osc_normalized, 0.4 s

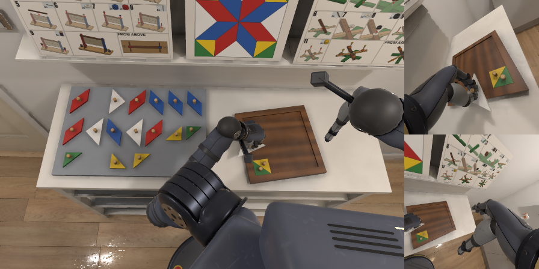R 433 86 465, 0 0 -100, 100 0 0, 96, tips 15 -12 123, 21 106 124, 4 106 125, -13 107 122, -28 104 102. L 416 251 76, -1 0 -100, -90 43 1, 6, tips 15 -35 124, 24 -54 125, 6 -58 126, -10 -40 63, -21 -39 57. Base. Camera -24 141 1057, 33 25 -91, 65 -76 3

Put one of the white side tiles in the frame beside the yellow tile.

[0.000, 0.000, 0.000, 0.000, 0.000, 0.000, -1.00, 0.000, 0.000, 0.000, 0.000, 0.000, 0.000, 0.000, 0.000, 0.000, 0.000, 0.000, 0.000, 0.000, 0.000, 0.000, 0.201, -0.526, 0.001, -0.001, -0.005, -0.267, 1.00, 0.000, 0.000, 0.000, 0.000, 0.000, 0.000, 0.000, 0.000, 0.000, 0.000, 0.000, 0.000, 0.000, 0.000, 0.000, 0.000, 0.000, 0.000]
